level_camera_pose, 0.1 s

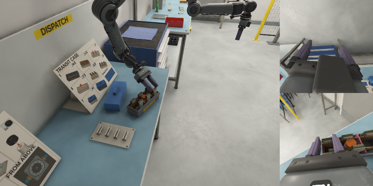R 77 616 799, 66 54 -52, -62 0 -79, 40. L 746 496 1277, 0 100 0, -50 0 -86, 94. Base. Camera 708, 0 64 77, 100 1 0
R519654450566554448438500421040 L687624569500600500450500414094 B500500500

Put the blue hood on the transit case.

R519650450 L686624569
